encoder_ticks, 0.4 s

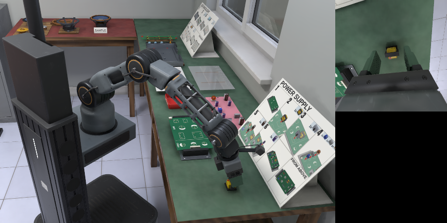R joints 84 47 73 18 47 -54, 167 -603 61, 26 -23 -94, -65 -76 1, 58. Torso joints 402. Base. Camera -571 -924 790, 64 55 -53, 67 -74 5
3003,2583,2875,2258,2579,1429,58,402,0,0,2048

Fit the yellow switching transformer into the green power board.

3002,2609,2878,2266,2553,1418,58,402,0,0,2048
